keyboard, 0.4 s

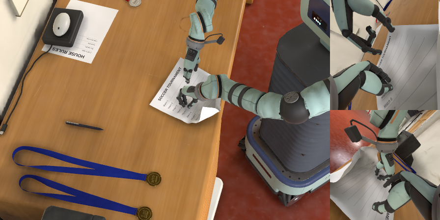R 7 1434 953, 0 100 -2, -49 -1 -87, 29, tips 12 10 105, 13 68 106, 5 36 63. L -12 1486 863, -16 97 -16, 83 4 -56, 4, tips 12 -31 104, 18 -48 106, 3 -48 105. Camera 2253, -5 87 49, 100 6 0

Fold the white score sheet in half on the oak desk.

R> a6 f12 s3 e2 x1 L> r10 s2 x1
